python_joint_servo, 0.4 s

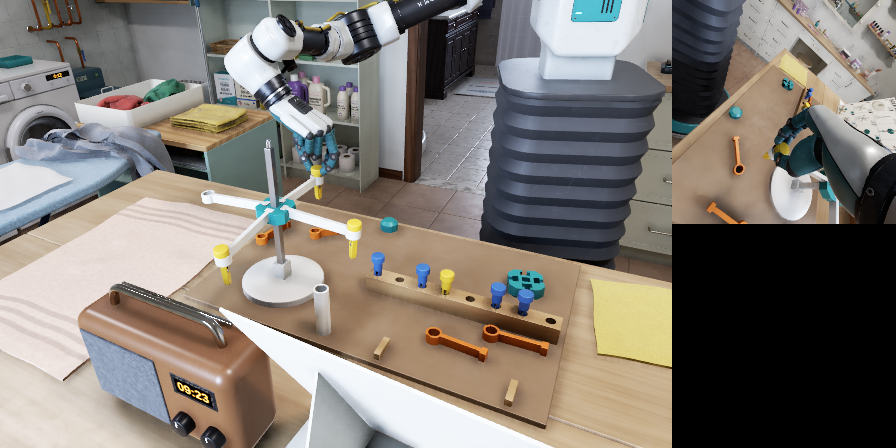R joints 17 65 77 102 -100 -80, 369 -508 184, -3 5 -100, 23 97 4, 13, tips 13 31 124, 23 56 125, 7 63 125, -10 43 56, -22 41 51. Torso joints 463. Base. Camera 1223 -265 553, -85 -21 -49, -22 97 -4
arm.servo_j([0.295, 1.137, 1.348, 1.779, -1.737, -1.403])
arm.gripper.move(0.013)
arm.move_thumb(0.013, 0.031, 0.124)
arm.move_index(0.023, 0.056, 0.125)
arm.move_middle(0.007, 0.063, 0.125)
arm.move_ring(-0.010, 0.043, 0.056)
arm.move_little(-0.022, 0.041, 0.051)
torso.move(0.463)
base.move(0.000, 0.000, 0.000)

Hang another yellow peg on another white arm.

arm.servo_j([0.188, 1.198, 1.399, 1.848, -1.612, -1.451])
arm.gripper.move(0.000)
arm.move_thumb(0.015, 0.043, 0.121)
arm.move_index(0.022, 0.052, 0.124)
arm.move_middle(0.007, 0.055, 0.123)
arm.move_little(-0.021, 0.041, 0.052)
